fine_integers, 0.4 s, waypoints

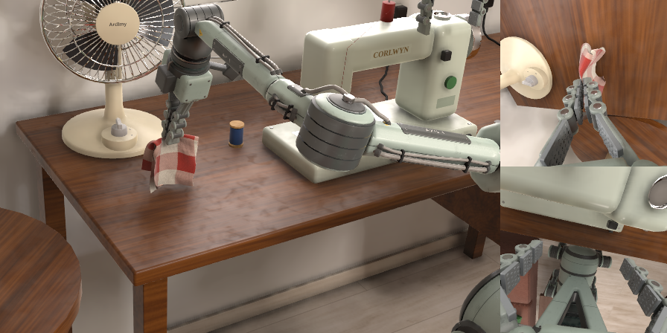R 480 39 1030, 0 0 -100, 0 -100 0, 116. L 578 568 880, 34 1 -94, -94 -3 -34, 2. Camera -593 1158 1533, 74 -48 -48, -52 -85 5
47951,3946,103041,-31404,12,-7,11600,57802,56803,87953,-20610,19977,-3452,209

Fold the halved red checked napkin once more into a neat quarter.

47951,3944,103041,-31404,12,-8,11600,57735,56785,87969,-20604,19977,-3458,11
